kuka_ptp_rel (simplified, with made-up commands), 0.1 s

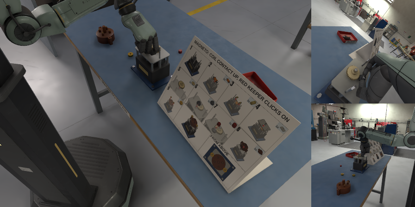R joints 43 -1 101 -38 -95 80, 288 -368 133, -1 -1 -100, -62 -78 2, 8, tips 23 37 128, 24 74 130, 8 54 76, -13 51 67. Torso joints 830. Base. Camera -461 -545 738, 63 12 -77, 17 -99 -2

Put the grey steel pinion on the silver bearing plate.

PTP_REL {A1 -0.25, A2 0.77, A3 -1.24, A4 -0.36, A5 -1.32, A6 2.64}
GRIP(0.0)
SET_thumb({thumb_x -0.2, thumb_y 0.9, thumb_z 0.5})
SET_index({index_x 0.3, index_y -2.1, index_z -0.1})
